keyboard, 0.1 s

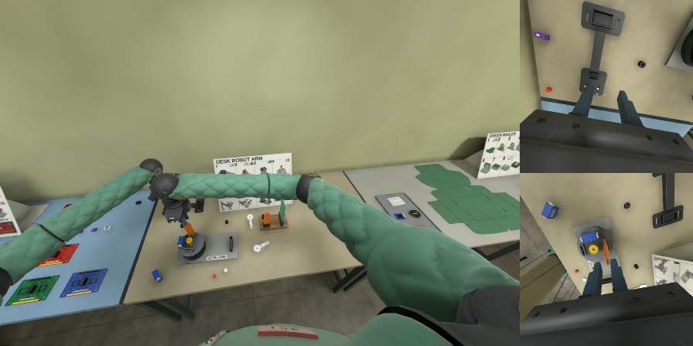R -304 636 385, 0 100 1, -6 -1 100, 16. L -462 714 553, 0 100 -1, 13 -1 -99, 42. Base. Camera 843, 0 69 72, 100 -1 0

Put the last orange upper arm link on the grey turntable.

R> d22 r4 w6 z8 L> d9 f15 w10
